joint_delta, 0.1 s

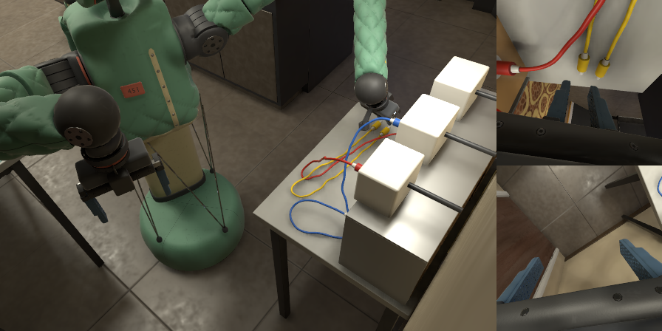R joints 122 39 -97 99 -64 98 -119, 728 -135 412, 0 0 -100, 0 100 0, 110. L joints -16 118 -5 122 81 -80 142, 544 637 83, -11 49 -87, -98 -22 0, 27. Torso joints 572. Base. Camera 1216 -80 974, -62 22 -76, 44 89 -10

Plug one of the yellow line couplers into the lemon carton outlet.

L484498510493512493528500 B500500500
